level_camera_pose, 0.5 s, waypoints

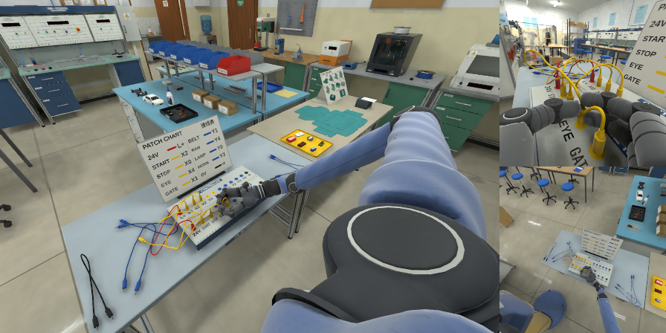R -139 678 582, -95 21 -24, -25 0 97, 1, tips 0 -14 158, 15 6 159, -15 13 161. Base. Head -44 38. Camera 756, 0 62 78, 100 0 0
R465670396405521476475500597001t500500500i500500500m500500500 B500500500 E500500

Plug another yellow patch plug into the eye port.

R465670396405521476475500597000t500512493i500493496m500487494
